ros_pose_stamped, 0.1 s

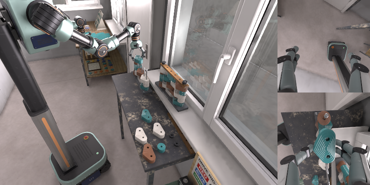R 639 -143 196, 9 -4 -99, 92 -39 10, 52, tips 0 -34 145, 12 35 146, -12 35 146. L 424 327 176, 0 0 -100, 0 -100 0, 126, tips 0 75 145, 12 -74 147, -12 -74 147. Base. Camera -112 -1030 782, 51 59 -62, 76 -65 0
right_pose: {position: {x: 0.6386, y: -0.1425, z: 0.1962}, orientation: {x: 0.833, y: 0.550, z: 0.027, w: 0.043}}
right_gripper: {position: 0.0520}
right_thumb: {thumb_x: 0.0000, thumb_y: -0.0343, thumb_z: 0.1451}
right_index: {index_x: 0.0115, index_y: 0.0348, index_z: 0.1464}
right_middle: {middle_x: -0.0115, middle_y: 0.0348, middle_z: 0.1461}
left_pose: {position: {x: 0.4245, y: 0.3274, z: 0.1762}, orientation: {x: 1.000, y: 0.000, z: 0.000, w: 0.001}}
left_gripper: {position: 0.1261}
left_thumb: {thumb_x: 0.0000, thumb_y: 0.0751, thumb_z: 0.1454}
left_index: {index_x: 0.0115, index_y: -0.0741, index_z: 0.1465}
left_middle: {middle_x: -0.0115, middle_y: -0.0741, middle_z: 0.1465}
base: {forward: 0.0000, left: 0.0000, turn_left: 0.000}

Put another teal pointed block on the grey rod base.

right_pose: {position: {x: 0.6394, y: -0.1425, z: 0.1944}, orientation: {x: 0.833, y: 0.550, z: 0.027, w: 0.043}}
right_gripper: {position: 0.0373}
right_thumb: {thumb_x: 0.0000, thumb_y: -0.0115, thumb_z: 0.1391}
right_index: {index_x: 0.0115, index_y: 0.0165, index_z: 0.1425}
right_middle: {middle_x: -0.0115, middle_y: 0.0164, middle_z: 0.1423}
left_pose: {position: {x: 0.4244, y: 0.3273, z: 0.1763}, orientation: {x: 1.000, y: 0.000, z: 0.000, w: 0.001}}
base: {forward: 0.0000, left: 0.0001, turn_left: 0.000}
